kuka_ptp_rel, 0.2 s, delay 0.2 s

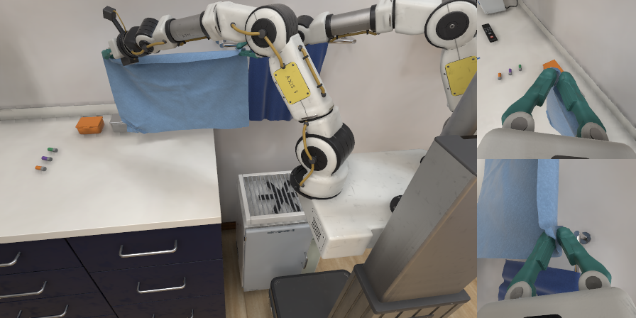R joints -51 23 2 85 -11 5 108, 440 321 1244, 56 73 -39, 33 23 91, 2. L joints 45 29 -14 78 35 8 -39, 438 707 1243, 54 75 -38, 77 -62 -15, 2. Torso joints 699. Camera -406 436 1523, 76 -10 -64, -12 -99 1

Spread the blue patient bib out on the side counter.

R: PTP_REL {A1 -1.47, A2 8.72, A3 0.52, A4 -11.15, A5 1.73, A6 -1.14, A7 0.25}
R: GRIP(4.3)
L: PTP_REL {A1 2.56, A2 10.03, A3 0.35, A4 -13.72, A5 -0.52, A6 -0.66, A7 -0.21}
L: GRIP(5.3)
